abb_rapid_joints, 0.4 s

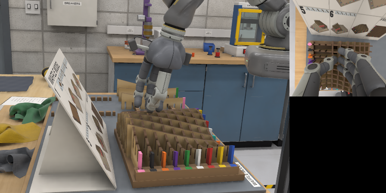R joints -27 47 46 93 -74 66 143, 433 512 175, 24 2 -97, 40 -91 8, 0, tips 0 -12 176, 30 9 178, 0 10 178, -30 9 178. Torso joints 862. Base. Camera 275 1353 428, 19 -94 -27, -98 -21 5
MoveAbsJ [-26.8,47.1,46.2,93.1,-73.6,65.5,143.4], vmax, fine, tool0;
g_MoveTo 0.0;
Set_thumb [0.0,-12.2,175.9];
Set_index [30.3,8.7,178.4];
Set_middle [0.0,9.6,178.4];
Set_ring [-30.3,8.9,178.3];
Set_torso [862.5];
Set_base [0.0,0.0,0.0];

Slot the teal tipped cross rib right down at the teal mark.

MoveAbsJ [-26.6,48.4,46.5,93.9,-75.6,64.4,145.9], vmax, fine, tool0;
Set_thumb [0.0,14.2,162.1];
Set_index [30.3,-7.2,172.1];
Set_middle [0.0,-6.8,171.8];
Set_ring [-30.3,-7.3,172.0];
Set_torso [863.3];
